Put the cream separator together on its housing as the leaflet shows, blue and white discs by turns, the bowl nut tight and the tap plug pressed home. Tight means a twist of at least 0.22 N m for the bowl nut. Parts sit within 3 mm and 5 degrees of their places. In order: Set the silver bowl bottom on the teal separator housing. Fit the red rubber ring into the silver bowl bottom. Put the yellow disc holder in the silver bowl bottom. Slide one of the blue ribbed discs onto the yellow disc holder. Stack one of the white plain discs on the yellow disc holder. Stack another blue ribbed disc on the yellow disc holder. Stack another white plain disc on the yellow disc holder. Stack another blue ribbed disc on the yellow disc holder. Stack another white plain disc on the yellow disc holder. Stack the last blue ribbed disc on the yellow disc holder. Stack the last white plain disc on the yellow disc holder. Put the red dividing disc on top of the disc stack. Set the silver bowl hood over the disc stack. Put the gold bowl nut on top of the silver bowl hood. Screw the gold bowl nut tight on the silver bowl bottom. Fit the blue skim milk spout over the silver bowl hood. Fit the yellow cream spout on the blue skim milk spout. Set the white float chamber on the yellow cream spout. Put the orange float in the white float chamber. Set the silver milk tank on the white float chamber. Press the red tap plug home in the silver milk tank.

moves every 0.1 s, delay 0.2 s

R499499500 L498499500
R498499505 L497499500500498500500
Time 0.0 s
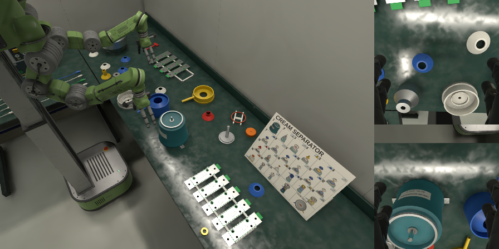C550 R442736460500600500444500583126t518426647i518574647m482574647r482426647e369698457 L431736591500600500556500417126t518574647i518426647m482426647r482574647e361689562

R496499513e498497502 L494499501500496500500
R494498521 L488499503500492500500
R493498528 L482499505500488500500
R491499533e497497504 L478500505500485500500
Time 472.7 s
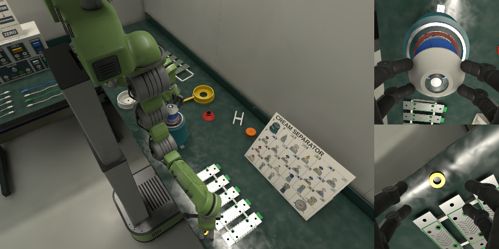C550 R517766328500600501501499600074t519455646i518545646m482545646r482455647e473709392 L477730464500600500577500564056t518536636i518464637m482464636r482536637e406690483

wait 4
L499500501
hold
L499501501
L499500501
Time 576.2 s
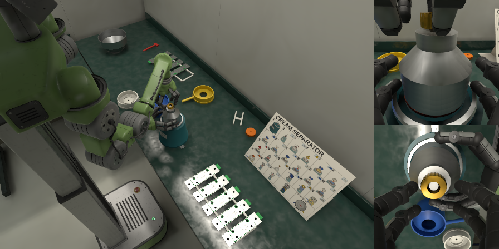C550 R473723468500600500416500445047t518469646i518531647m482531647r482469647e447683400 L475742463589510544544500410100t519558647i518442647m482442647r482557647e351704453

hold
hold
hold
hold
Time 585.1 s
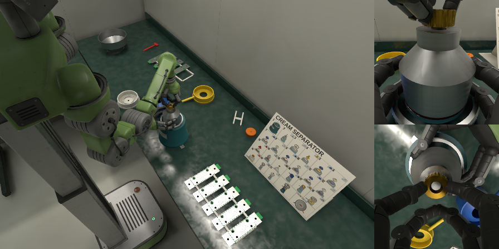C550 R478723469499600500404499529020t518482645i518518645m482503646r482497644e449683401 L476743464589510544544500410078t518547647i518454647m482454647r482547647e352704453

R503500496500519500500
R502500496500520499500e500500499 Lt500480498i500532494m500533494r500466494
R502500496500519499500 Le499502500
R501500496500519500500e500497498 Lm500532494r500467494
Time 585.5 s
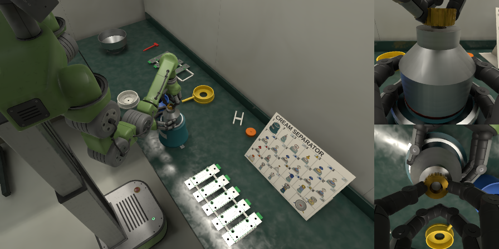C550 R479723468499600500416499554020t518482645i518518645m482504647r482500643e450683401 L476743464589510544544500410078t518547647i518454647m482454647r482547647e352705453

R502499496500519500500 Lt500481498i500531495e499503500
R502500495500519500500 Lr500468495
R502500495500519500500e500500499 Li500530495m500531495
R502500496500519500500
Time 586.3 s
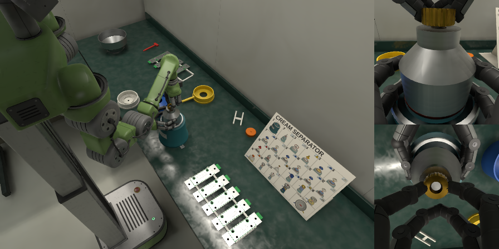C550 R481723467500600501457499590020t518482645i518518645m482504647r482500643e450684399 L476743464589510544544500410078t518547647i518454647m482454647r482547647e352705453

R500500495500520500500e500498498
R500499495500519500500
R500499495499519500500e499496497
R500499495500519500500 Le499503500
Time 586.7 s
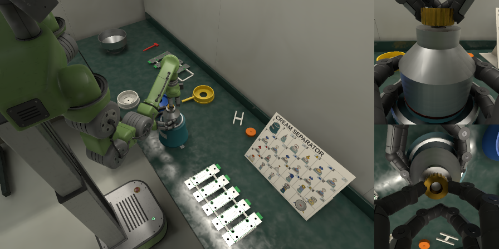C550 R481723465500600501485499599020t518482645i518518645m482505648r482500643e450684399 L475743464589510544544500410078t518547647i518454647m482454647r482547647e352705453

R500499496500519500500e499498497
R499499496500519500500
R499499496500519500500
R499500495500519500500e499500497
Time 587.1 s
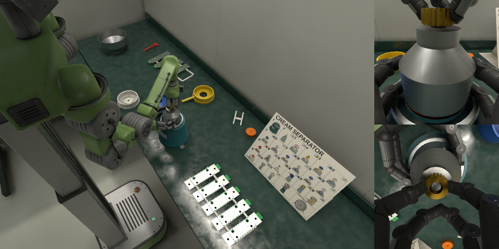C550 R481723464500600501512499599020t518482645i518518645m482505648r482500643e449684398 L475743464589510544544500410078t518547647i518454647m482454647r482547647e352705453

R499500495500519500500 Le499503500
R498500495499519500500e499497497
R498500495499519500500 Le499504500
R499499496500519500500e499497497
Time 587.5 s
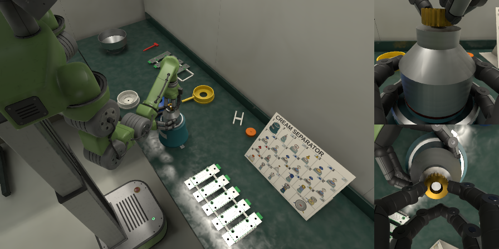C550 R481723463500600501539499592020t518482645i518518645m482505648r482500643e449684396 L475743464589510544544500410078t518547647i518454647m482454647r482547647e352704453

R498499496500519500500
R498499496500519500500
R497499496500520500500
R497499496500520500500
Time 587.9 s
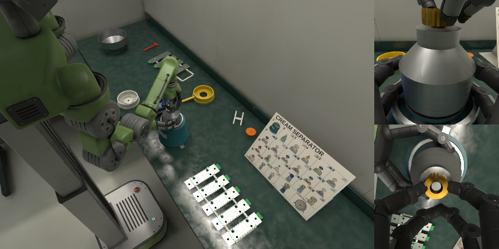C550 R480723462500600500563500578020t518482645i518518645m482505648r482500643e448683395 L475743464589510544544500410078t518547647i518454647m482454647r482547647e352705453

R497499496500519500500
R497499497500519500500e499500498
R497500497500519501500 Le499502500
R497500497500519501500
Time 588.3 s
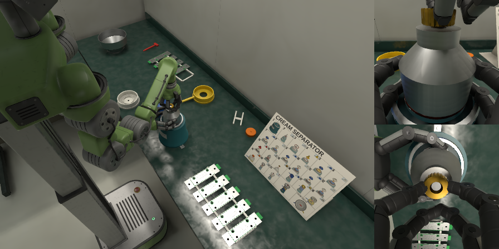C550 R479723461501600500582499557020t518482645i518518645m482505648r482500643e448685395 L476743464589510544544500410078t518547647i518454647m482454647r482547647e352705453

R496499497500519500500
R497499498500515500500
R498499498500511500500
R498499498500506500500
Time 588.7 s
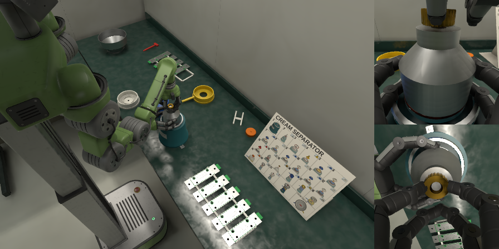C550 R478723460500600500594500533020t518482645i518518645m482505648r482500643e447686394 L475743464589510544544500410078t518547647i518454647m482454647r482547647e351705453

R499499498
hold
R499499498500500501500
hold
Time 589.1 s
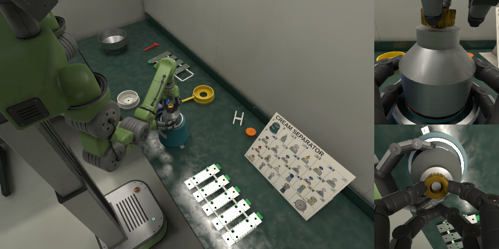C550 R478723460501600500597499523020t518482645i518518645m482505648r482500643e447687394 L475743464589510544544500410078t518547647i518454647m482454647r482547647e351705453

hold
Rt500518492i500472486m500468479r500524485
Rt500506498i500490496m500488494r500508496
Rt500499500i500501500m500501500r500498501
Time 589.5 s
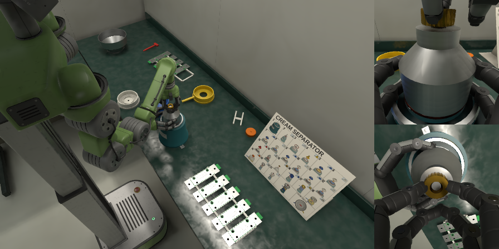C550 R478723460500600500597500523020t518482645i518518645m482505648r482501642e447687394 L475743464589510544544500410078t518547647i518454647m482454647r482547647e351705453

Rt500498500i500501500
Rt500498500i500501500m500500499r500496501
R500500499t500498500i500501500m500500499r500497500
Rt500494501i500505500m500505499r500492501
Rt500487501i500512500m500515498r500479502
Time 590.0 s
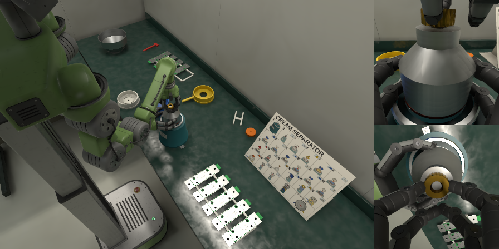C550 R478723460500600500597500523025t518480645i518521646m482509649r482498643e447687394 L475743464589510544544500410078t518547647i518453647m482454647r482547647e351705453

Rt500487501i500512501m500522499r500476503
Rt500492501i500507501r500481502
Rt500499501i500501501r500489501
Rt500502500i500498500
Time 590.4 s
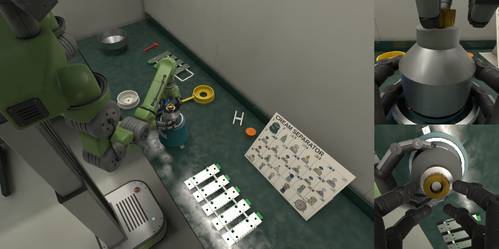C550 R478723460500600500597500523047t518468646i518530646m482521647r482480646e447687394 L475743464589510544544500410078t518547647i518453647m482454647r482547647e351705453

Rt500503500
hold
hold
hold
R500499500500492500500
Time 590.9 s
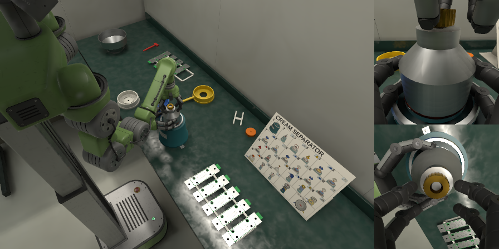C550 R478723460500600500597500523047t518468647i518531647m482531647r482470647e447687394 L475743464589510544544500410078t518547647i518453647m482454647r482547647e351705453

R501499503500485500500
R501499505500481500500
R499500505501480500500
R498500504501480500500
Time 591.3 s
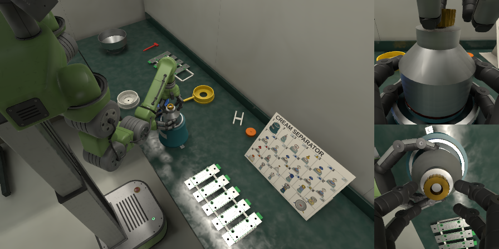C550 R478723461500600500593500536046t518469647i518531647m482531647r482470647e448686395 L475743464589510544544500410078t518547647i518453647m482454647r482547647e351705453

R497499503500481500500
R497498503500481499500
R497499503500479499500
R498500502500467500500
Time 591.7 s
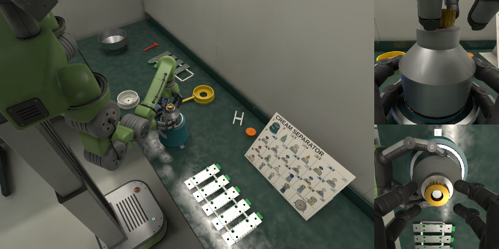C550 R477723463500600500580500561046t518469647i518531647m482531647r482470647e448685396 L475743464589510544544500410078t518547647i518453647m482454647r482547647e351705453

R499500500500454501500
R500500498501447500500
R500500498501445500500e498489495
R499500499500445500500 Le500500500
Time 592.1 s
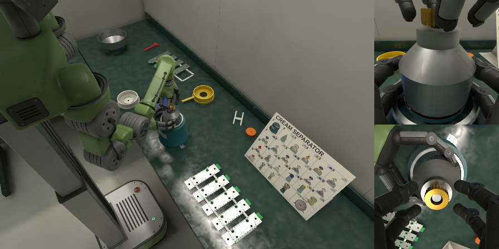C550 R477723464500600500538500593046t518469647i518531647m482531647r482470647e448682397 L475743464589510544544500410078t518547647i518454647m482454647r482547647e351705453

R499499499500445500500
R499500498500445500500
R500498499500446500500e499487497
R499501498500446500500 Le500500500
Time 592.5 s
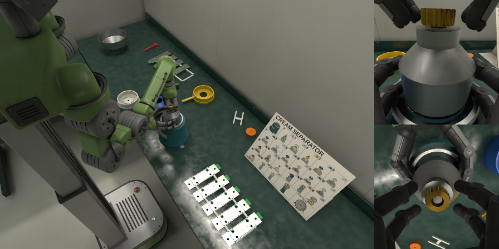C550 R477723464500600500461500592046t518469647i518531647m482531647r482470647e447679396 L475743464589510544544500410078t518547647i518453647m482454647r482547647e352705453

R499500499500445500500
R499500498500445500500
R500498499501445500500e500497500
R500500499500445500500
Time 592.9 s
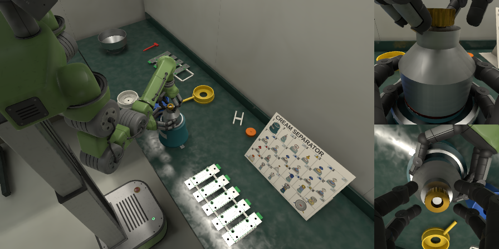C550 R477724464500600500407500537046t518469647i518531647m482531647r482470647e447675395 L475743464589510544544500410078t518547647i518453647m482453647r482547647e352705453

R499499499500445500500e500502501
R499499499500446500500 Le501498500
R499500499500445500500e500501500
R500499499501445500500
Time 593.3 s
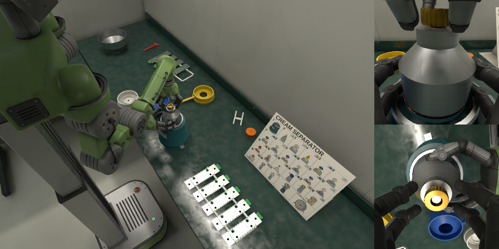C550 R477724464499600500408499460046t518469647i518531647m482531647r482470647e447674395 L476743464589510544544500410078t518547647i518453647m482453647r482547647e351706453

R500501499501445500500e500504500
R500499499500445500500e500502500 Le501497500
R500499499500445500500 Lt500483498i500529495m500530495r500470495
R500499499500445500500e500500500 Li500528496m500529496
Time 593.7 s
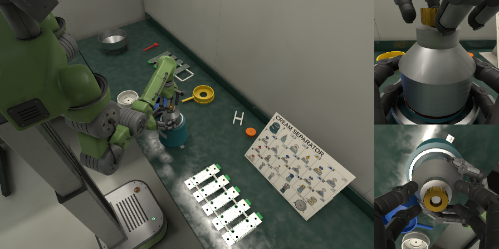C550 R477724464500600500463500407046t518469647i518531647m482531647r482470647e447673394 L476743464589510544544500410078t518547647i518454647m482454647r482547647e351706453

R499501498500445500500 Lt500483499r500470496
R499499499501445500500e500502499 Lm500528496r500471496
R499499499501448500500 Le502497500
R498500497500459500500e499504498
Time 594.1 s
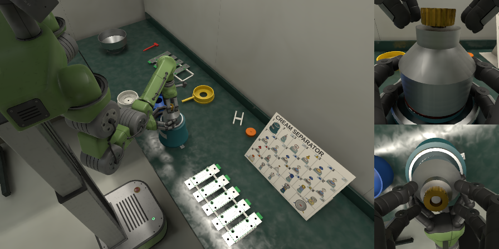C550 R477724464500600499540499409046t518469647i518531647m482531647r482470647e447674395 L475743464589510544544500410078t518547646i518454647m482454647r482547647e351706453

R497499495500472500500 Le502497500
R497500493500479500500e498507496
R498497494501481500500
R498501492500481500500
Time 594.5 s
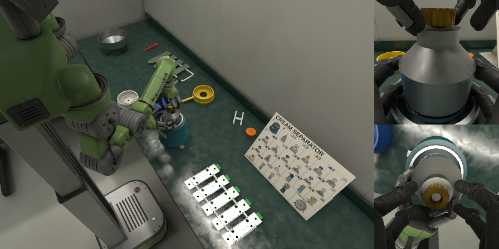C550 R476724463500600500581500442046t518469647i518531647m482531647r482470647e446674394 L475743464589510544544500410078t518547647i518454647m482454647r482547647e351706453

R499498493500481500500 Lm500529496r500470496
R500500493500481500500e499503496 Lm500529495
R500499494500483500500 Le502497500
R500500495500489500500e500505498
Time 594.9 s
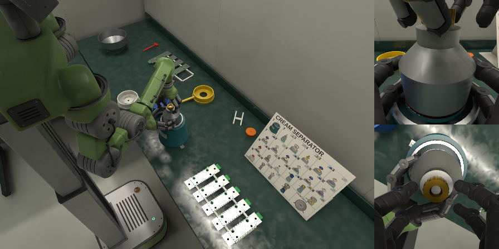C550 R476724461500600500594500467046t518469647i518531647m482531647r482470647e445674392 L475743464589510544544500410078t518547647i518454647m482454647r482547647e351706453

Le502496500
hold
R499498499500500500500
Rt500503500i500497500m500496500r500503500
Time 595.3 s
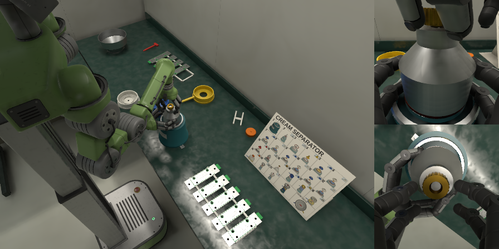C550 R476724460500600500598500479046t518469647i518531647m482531647r482470647e445676390 L475743464589510544544500410078t518547647i518454647m482454646r482547647e351706453

Rt500505500i500495500m500494500r500505500
Rt500505500i500495500r500505500
Rt500505500i500495500m500494500r500505500
R500499500t500505500i500495500m500494500r500505500
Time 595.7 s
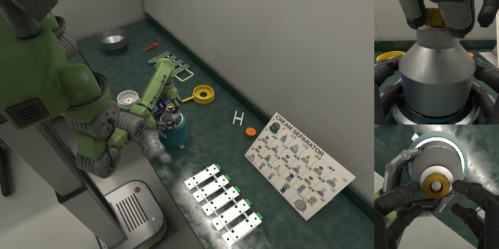C550 R476724460500600500598500480039t518472647i518528647m482527647r482473647e445675390 L475743464589510544544500410078t518547647i518454647m482454646r482547647e352705453

Rt500505500i500495500m500494500r500505500
Rt500505500i500495500m500494500r500505500
R499500498t500500499i500499500m500494500r500505500
Rt500499499i500500499m500494499r500505500
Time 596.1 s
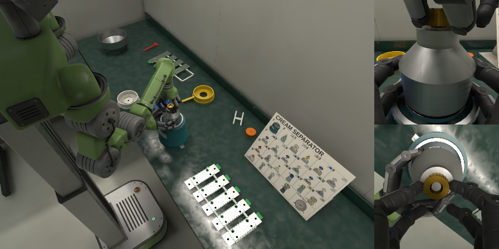C550 R476724460500600500598500480031t518477647i518523647m482521647r482479646e445675391 L475743464589510544544500410078t518547647i518454647m482454646r482547647e352705453

Rm500494499r500505500
Rm500494500r500505500
Rr500505500
Rt500499500m500495500r500505500
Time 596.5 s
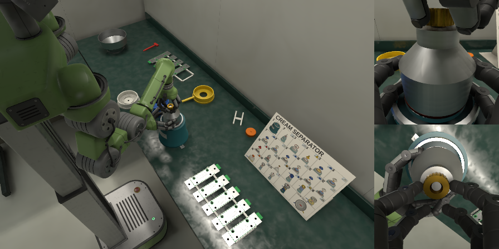C550 R476724460500600500598500480032t518476646i518524647m482514646r482484647e445675391 L475743464589510544544500410078t518547647i518454647m482454646r482547647e352705453

Rm500494500r500505500
Rm500494500r500505500
Ri500500501r500505500
Ri500500501r500505500
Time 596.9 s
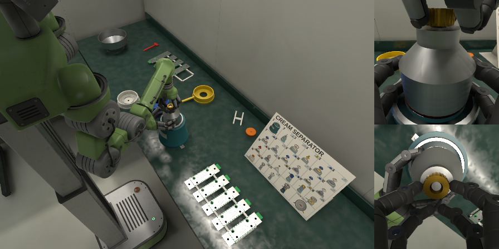C550 R476724460500600500598500480033t518475646i518524646m482508647r482490647e445675391 L475743464589510544544500410078t518547647i518454647m482454646r482547647e352705453

Rt500510497i500485495m500485492r500514493
Rt500521493i500469487m500471482r500528483
Rt500528488i500460479m500462472r500536473
Rt500526488r500535474
R499499499500502500500t500527488m500463473r500536475
R498499499500506500500t500526488
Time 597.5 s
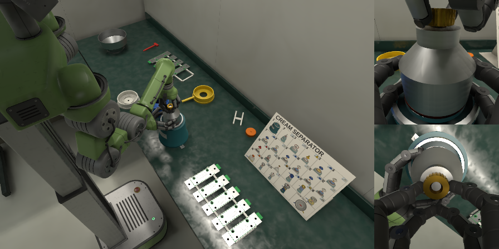C550 R476724460500600500598500479027t518479646i518521646m482504646r482495646e445675391 L475743464589510544544500410078t518547647i518454647m482454646r482547647e352705453

R498499499500511500500
R497499499500516500500
R497499500500519500500
R497499500500520499500
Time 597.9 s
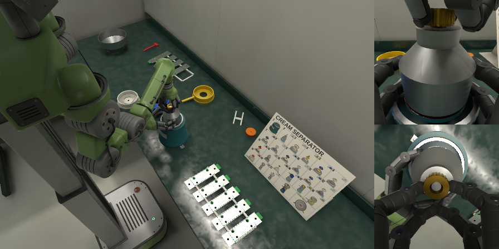C550 R475724460500600500596500472026t518479646i518521646m482504646r482495646e445676391 L475743464589510544544500410078t518547647i518454647m482454646r482547647e352705453

R497499500500520499500
R496499501500520500500
R497498501500520500500
R497498501501520500500
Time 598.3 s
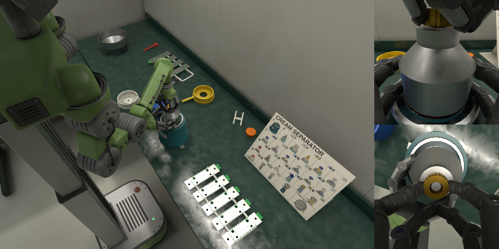C550 R474724461500600500584499446023t518480645i518519646m482503646r482495645e445677391 L475743464589510544544500410078t518548647i518454647m482454646r482547647e352705453

R497498501501520500500
R496498501500520500500
R497499502500519500500
R497498502500519500500
